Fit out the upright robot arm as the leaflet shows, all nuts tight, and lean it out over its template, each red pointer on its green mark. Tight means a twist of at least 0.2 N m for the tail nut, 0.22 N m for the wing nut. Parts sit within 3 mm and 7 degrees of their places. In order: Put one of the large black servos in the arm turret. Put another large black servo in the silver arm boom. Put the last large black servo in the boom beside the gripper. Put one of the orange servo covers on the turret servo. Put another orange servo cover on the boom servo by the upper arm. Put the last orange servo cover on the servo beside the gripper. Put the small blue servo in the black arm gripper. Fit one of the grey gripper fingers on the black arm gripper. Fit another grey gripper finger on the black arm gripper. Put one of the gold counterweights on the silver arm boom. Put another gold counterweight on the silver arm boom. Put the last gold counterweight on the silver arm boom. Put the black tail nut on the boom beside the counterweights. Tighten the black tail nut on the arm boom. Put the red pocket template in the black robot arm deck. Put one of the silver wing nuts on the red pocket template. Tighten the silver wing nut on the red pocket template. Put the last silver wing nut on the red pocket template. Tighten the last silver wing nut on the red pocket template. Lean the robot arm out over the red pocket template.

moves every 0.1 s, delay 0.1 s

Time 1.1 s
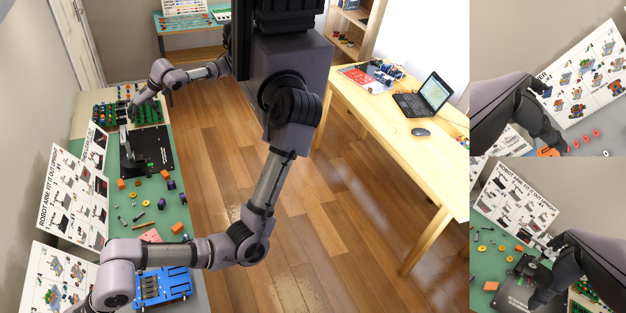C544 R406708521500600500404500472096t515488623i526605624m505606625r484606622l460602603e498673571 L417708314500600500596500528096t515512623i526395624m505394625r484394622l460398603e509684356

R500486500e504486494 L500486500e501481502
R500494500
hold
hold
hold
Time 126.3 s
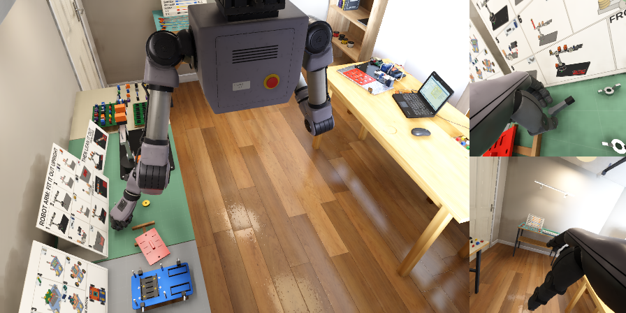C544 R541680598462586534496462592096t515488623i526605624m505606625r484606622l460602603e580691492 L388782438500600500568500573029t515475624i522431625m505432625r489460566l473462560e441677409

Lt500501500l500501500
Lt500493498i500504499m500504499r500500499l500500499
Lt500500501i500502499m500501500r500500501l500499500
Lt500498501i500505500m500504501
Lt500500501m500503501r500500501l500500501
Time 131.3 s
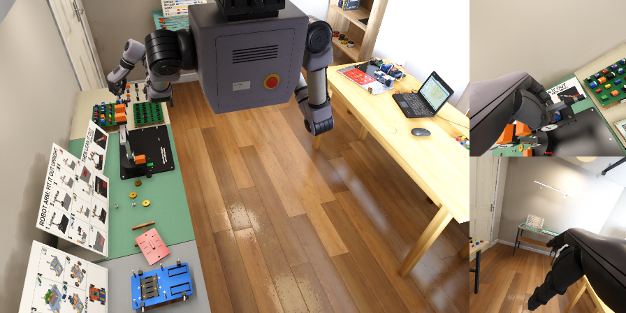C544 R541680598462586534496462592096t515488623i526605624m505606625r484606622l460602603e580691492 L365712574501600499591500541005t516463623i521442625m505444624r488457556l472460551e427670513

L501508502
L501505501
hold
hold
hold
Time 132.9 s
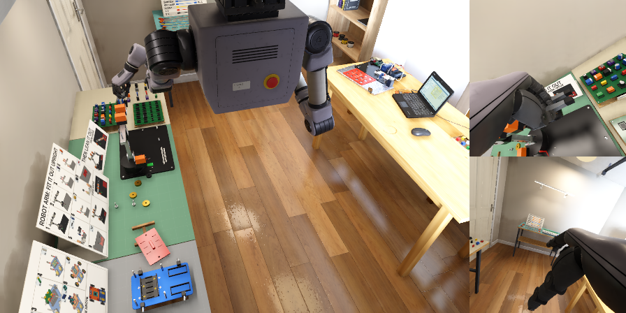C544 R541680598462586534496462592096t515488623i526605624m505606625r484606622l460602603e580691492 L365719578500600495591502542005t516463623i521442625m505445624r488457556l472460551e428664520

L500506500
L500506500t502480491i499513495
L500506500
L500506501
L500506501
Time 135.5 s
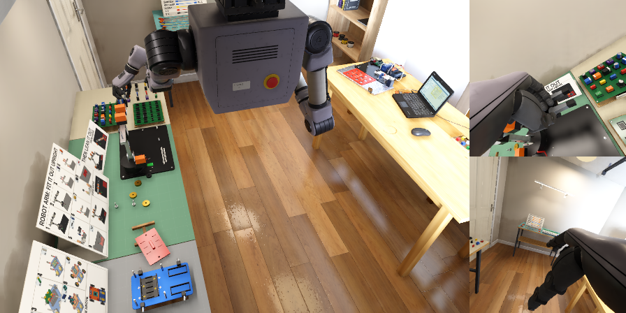C544 R541680598462586534496462592096t515488623i526605624m505606625r484606622l460602603e580691492 L365720579500600496591502541012t515466623i522438625m505440624r488457556l472460551e428664519

L502478487500513499500t500502501i500499500r500503506l501502505
L501484489500508500500t500503501r500503507l501502506
L500492494500504500500r500501506l500501505
Lm500499500
L500500500
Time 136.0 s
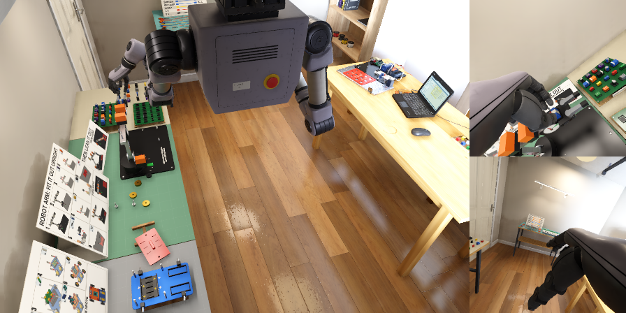C544 R541680598462586534496462592096t515488623i526605624m505606625r484606622l460602603e580691492 L366710574500600496597501524015t515468624i522438625m505438625r489461563l473462557e429673510

hold
Li500499501r500500501
Lt500506501i501492502m500504497
Lt499519502i502478503m500516484
Lt500533501i503466501m500520466
Lt500536498i503467498m500512460
Lt501526496m500504470
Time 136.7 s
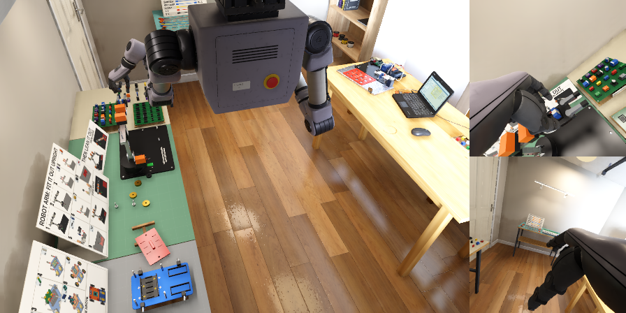C544 R541680598462586534496462592096t515488623i526605624m505606625r484606622l460602603e580691492 L366710574500600496597501524037t515486627i524416628m505453608r489460566l473463559e429673510

Lm500500485
Li500497499m500501494
Lt500502500m500500496
hold
hold
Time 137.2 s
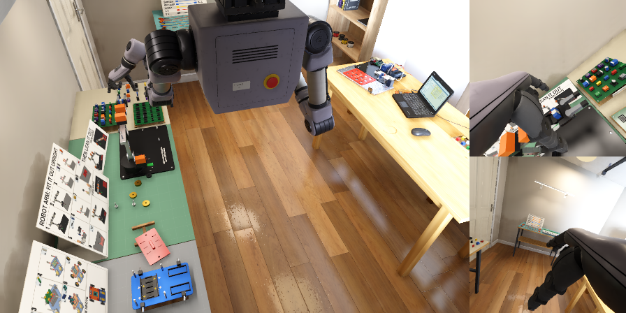C544 R541680598462586534496462592096t515488623i526605624m505606625r484606622l460602603e580691492 L366710574500600496597501524071t515512623i526396625m505457576r489460566l473463559e429673510

L500500488500501500500t500493502i500504501
L500499475501503500500t500490501i499508501
L501495459500505500500t500487501i499510501
L503490450500506499500t500489498i499510500
L505489443500506499500t500489493i499510496
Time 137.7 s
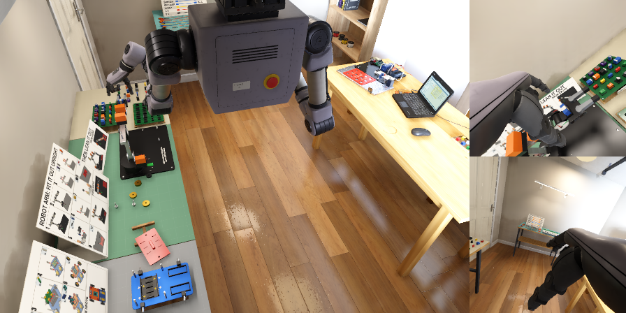C544 R541680598462586534496462592096t515488623i526605624m505606625r484606622l460602603e580691492 L366709564499600497598501520057t515502624i525403626m505457575r489460566l473463559e428680500

L507492438500507499500t500489489i499511491
L511499436500508500500t500490486i499510487
L514505437500508500500t500494492i500509488
L516513438500508499500t500496495i500503494
L515520438500508499500t499500500i500499500
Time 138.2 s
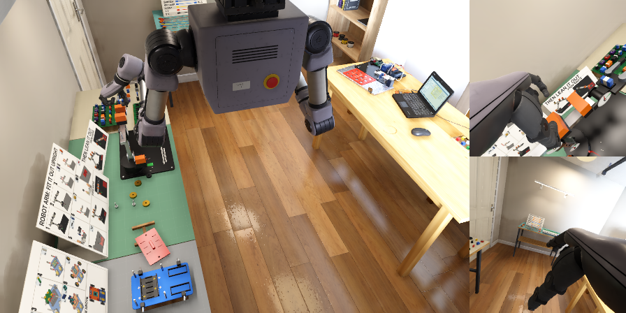C544 R541680598462586534496462592096t515488623i526605624m505606625r484606622l460602603e580691492 L371706532499600498600501507032t516486610i524421613m505457574r489460566l473463559e425689465

L514527442500508499500t500496498i500503500m500500499r500500499
L515533444500508499500t500500499i500501498m500499500r500499500
L513538449500508499500t500499500i500502499
L510542455501509499500t500492498i499507496m500500498r500500498l500500499
L506548461501509499500t500499500i500501500m500501500r500501500l500500501
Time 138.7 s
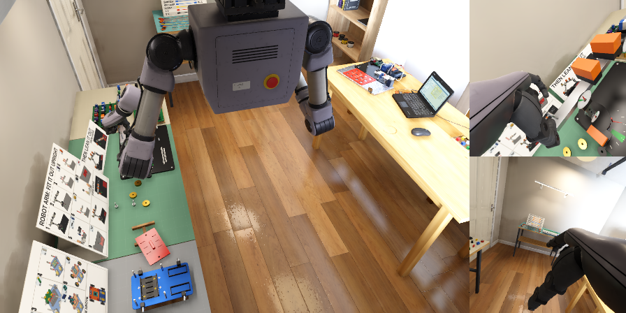C544 R541680598462586534496462592096t515488623i526605624m505606625r484606622l460602603e580691492 L379721502500600498600500492029t515483609i524424610m505456574r489460566l473463559e424680421

L502553468501509500500
L500560476501509500500i500497501m500500501r500500501l500500501
L500562486501509500500t500502500
L502557498501508500500
L505550507501506500500
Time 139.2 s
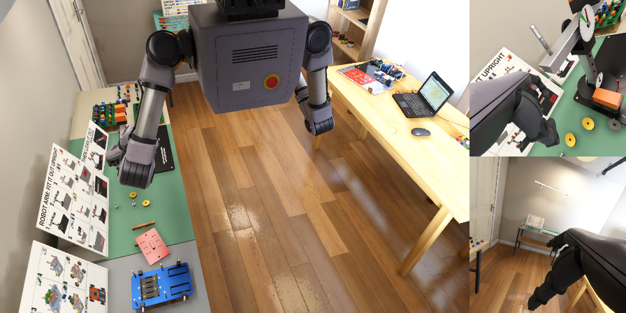C544 R541680598462586534496462592096t515488623i526605624m505606625r484606622l460602603e580691492 L381750487500600499597500475026t515482609i523425610m505457574r489460566l473463560e431674408

L508540512501504500500
L510531512500503500500
L510522509
L509512505
L506507502
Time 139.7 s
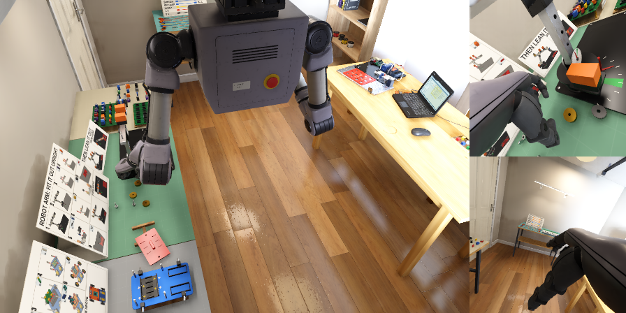C544 R541680598462586534496462592096t515488623i526605624m505606625r484606622l460602603e580691492 L385770492500600499595500468027t515483608i523425610m505457574r489460566l473463560e440683419

L503503501
hold
hold
L501508503
L502515507501500500500
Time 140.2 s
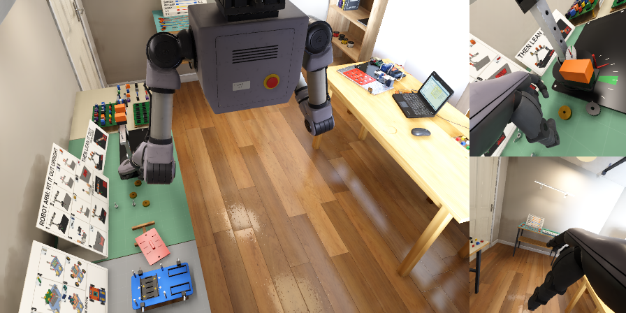C544 R541680598462586534496462592096t515488623i526605624m505606625r484606622l460602603e580691492 L387772492500600499595500468027t515483608i523425610m505457574r489460566l473463560e442684421

L502520508
L501522506
L500520503
L501517502
L500512500
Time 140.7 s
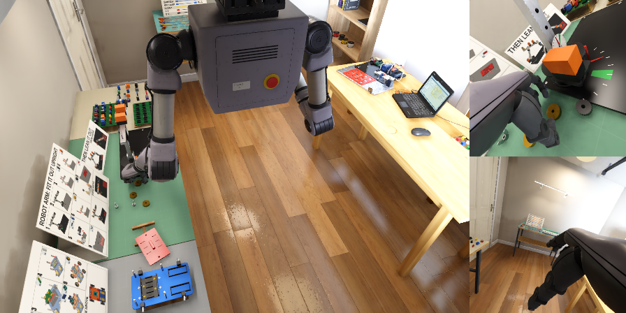C544 R541680598462586534496462592096t515488623i526605624m505606625r484606622l460602603e580691492 L387782495500600500595500468027t515483608i523425610m505457574r489460566l473463560e443688428

L500508500
hold
L500501500
hold
Lt500495500i500503500
L500500500t500493500i499507500
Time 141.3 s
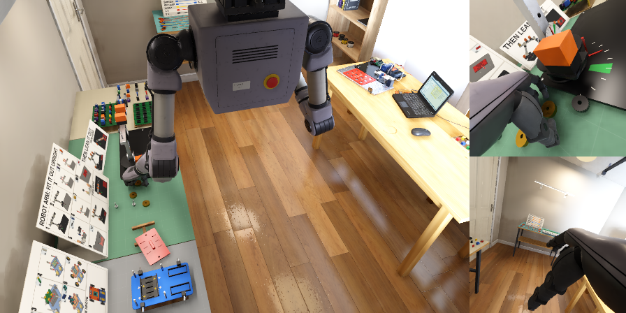C544 R541680598462586534496462592096t515488623i526605624m505606625r484606622l460602603e580691492 L387786495500600500595500468027t515483608i523425610m505457574r489460566l473463560e443689431

Lt500494500i499510500
Li499505500
Li500504500
Lt500499500i500499500
Lt500502500i500501500
Lt501500499i500504498m500500499r500500499l500500498
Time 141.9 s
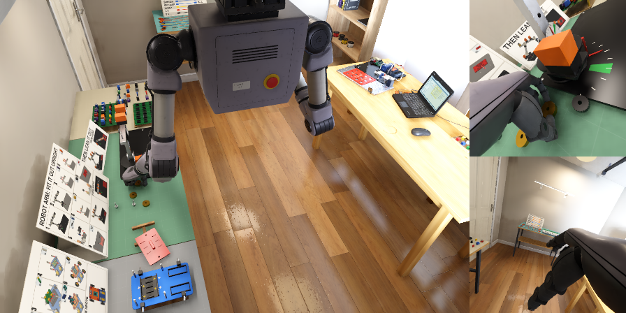C544 R541680598462586534496462592096t515488623i526605624m505606625r484606622l460602603e580691492 L387786495500600500595500468017t515477608i523433610m505457574r489460566l473463560e443689431

Lt500498499i499506498m500500497r500500497
Lt500497499l500500497
Lm500500497r500500497
Lm500500497r500500497l500500498
Lm500500497l500500498
L500496500t500496499i499506498m500500497r500500497l500500498
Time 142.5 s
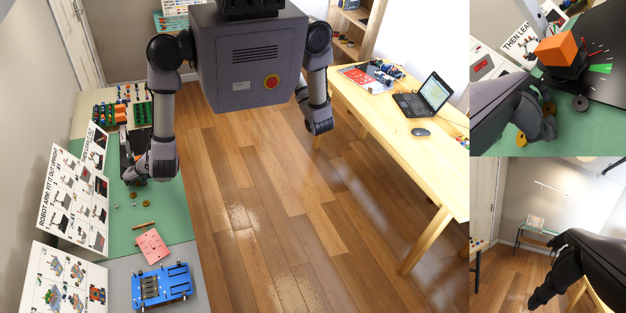C544 R541680598462586534496462592096t515488623i526605624m505606625r484606622l460602603e580691492 L387786495500600500595500468015t516476608i523435609m505457569r489460561l473463556e443689431

L500488500t500495498m500500497r500499497l500500498
L497476497500499500500t501496498m500500497l500499498
L493465491500497500500t501498498i500504498m500500497r500499498l500499498
L491455485500495500500m500499498r500499499
L493447483499494500500t501497498i500506497m500499498r500499499l500499499
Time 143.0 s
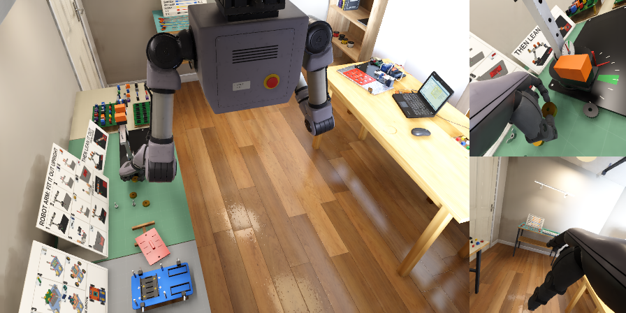C544 R541680598462586534496462592096t515488623i526605624m505606625r484606622l460602603e580691492 L386774493500600501596500471015t515475609i523435610m505456565r488459557l473462553e442686424

L496442484499494500500t501496499i499507497r500499499l500499499
L499438486500494500500t501495498i499508496r500499499l500499499
L501438491500494500500t501494498l500499499
L504439498499493500500i499509496
L506439506499493500500i499508496m500499499
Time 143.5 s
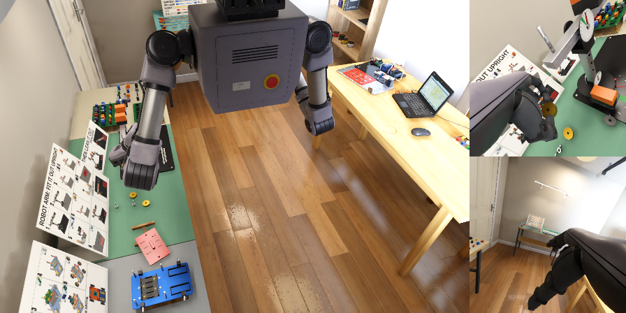C544 R541680598462586534496462592096t515488623i526605624m505606625r484606622l460602603e580691492 L385742486500600500598500482015t515476609i523435610m505456563r488457556l472460551e434673406

L505440513499493500500
L501443521499492500500
L495455529499492500500
L491469532499493500500
L488482531499494500500
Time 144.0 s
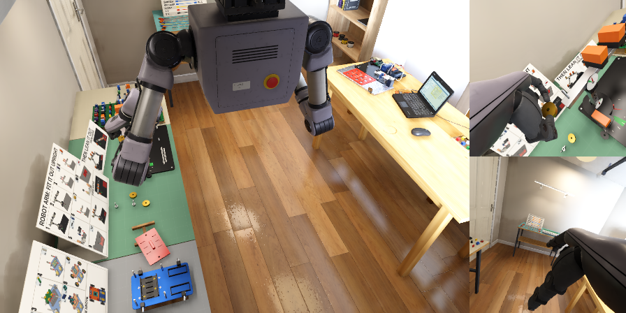C544 R541680598462586534496462592096t515488623i526605624m505606625r484606622l460602603e580691492 L385714496500600500600500495016t515476609i522435610m505455562r488457556l472460551e425674411

L489493523499496500500
L493501514500497500500
L496504507t502496498i500506497
L497503503500499501500t502498498i500504498
L498501501t502499499i500503499m500501502r500500501l500500501
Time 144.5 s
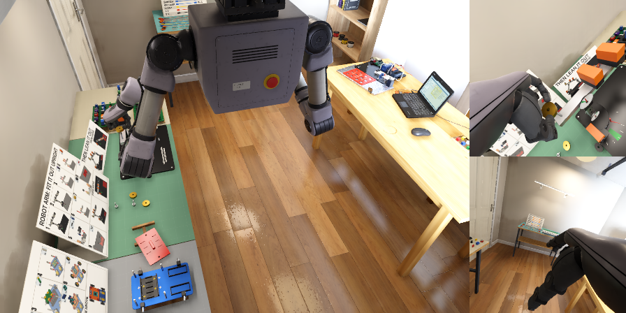C544 R541680598462586534496462592096t515488623i526605624m505606625r484606622l460602603e580691492 L381712504501600499600499501016t515476609i522435610m505455562r488457556l472460551e424683427

Lt501499499m500501503r500501502
Li500504498l500501502
hold
Lt500496499i500506498
hold
